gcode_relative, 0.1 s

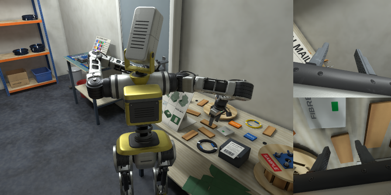R 144 -488 842, 16 9 -98, -52 86 -1, 61. L 405 -205 1170, 50 -87 0, -50 -28 82, 63. Base. Camera -932 86 1620, 88 -11 -46, -13 -99 -2

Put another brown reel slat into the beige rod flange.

T1 G91 G1 X-0.2 Y0.2 Z-6.7
